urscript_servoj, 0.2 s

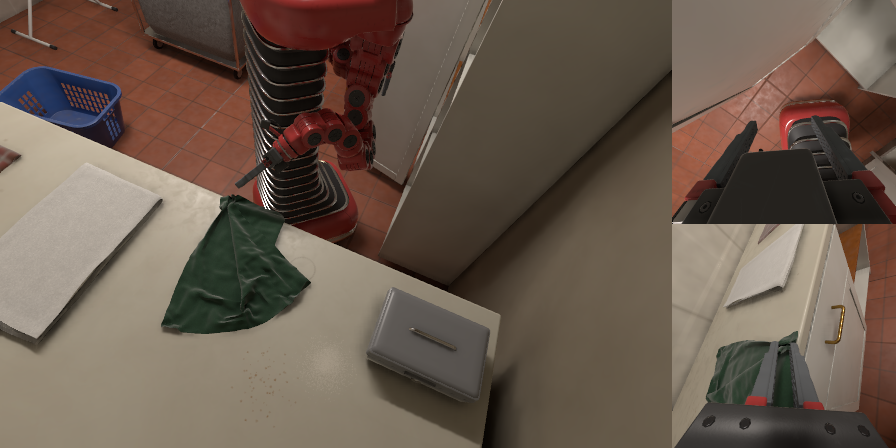R joints 134 11 -14 35 -59 -33 -135, -373 -410 961, -84 -9 -53, 37 63 -68, 16. L joints -6 4 -34 36 -88 -38 -50, 407 169 697, 0 0 -100, 0 -100 0, 80. Torso joints 567. Camera -451 -1032 1750, 29 45 -84, 92 -38 12
servoj([2.3460, 0.1868, -0.2360, 0.6093, -1.0324, -0.5842, -2.3503]) # right
rq_move(205) # right
servoj([-0.0975, 0.0764, -0.6002, 0.6251, -1.5410, -0.6675, -0.8694]) # left
rq_move(0) # left
set_torso([0.567])

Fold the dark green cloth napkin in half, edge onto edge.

servoj([2.3359, 0.1885, -0.2143, 0.6063, -1.0216, -0.5936, -2.5539]) # right
servoj([-0.0965, 0.0759, -0.6008, 0.6249, -1.5400, -0.6669, -0.8688]) # left
